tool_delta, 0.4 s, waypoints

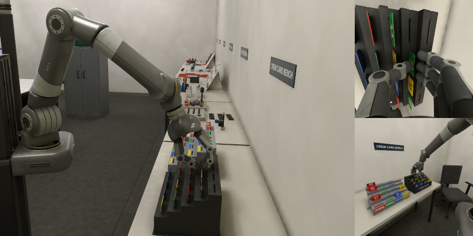R 89 417 997, 45 89 -4, 89 -46 -7, 11, tips 0 -18 176, 30 16 178, 0 16 178, -30 16 178. Base. Camera 567, 1 26 97, 100 -2 0

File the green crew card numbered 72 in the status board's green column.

R500500501500500500489t500508500i500492500m500493500r500493500 B500500500
